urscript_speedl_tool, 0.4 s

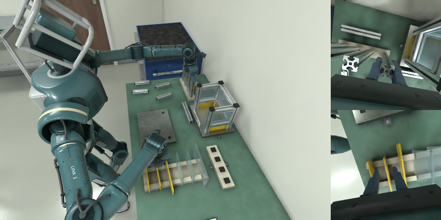R -38 760 392, -3 99 14, 98 0 20, 32. L 175 694 925, 23 97 6, 20 1 -98, 25. Base. Camera 857, 0 73 69, 100 0 0

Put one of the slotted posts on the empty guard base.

speedl(in_tool([0.000, 0.000, 0.000, 0.00, 0.00, 0.00]), a=5) # right
rq_move(180) # right
speedl(in_tool([-0.028, 0.082, -0.105, 0.00, 0.00, 0.00]), a=5) # left
rq_move(255) # left
set_base([0.000, 0.000, 0.000])
